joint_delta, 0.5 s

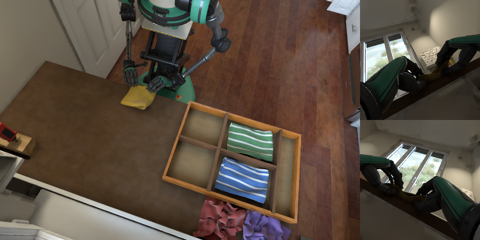R joints -16 13 -18 100 -12 44 15, 413 -46 752, 82 52 -24, 20 13 97, 11, tips 16 33 124, 21 59 125, 4 59 125, -13 57 122, -28 61 109. L joints -7 28 -35 99 18 45 -7, 412 37 751, 82 -52 -24, -20 13 -97, 10, tips 16 -34 124, 21 -59 126, 4 -59 125, -12 -59 122, -27 -60 109. Torso joints 190. Base. Camera 1083 352 1764, -47 -8 -88, -30 95 7

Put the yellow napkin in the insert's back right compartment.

R502499500498500500500489t499508501i500490500m500490500r500491499l500490500 L502499499498500501500491t498493501i500512499m500510500r500511499l500510500 B500500500
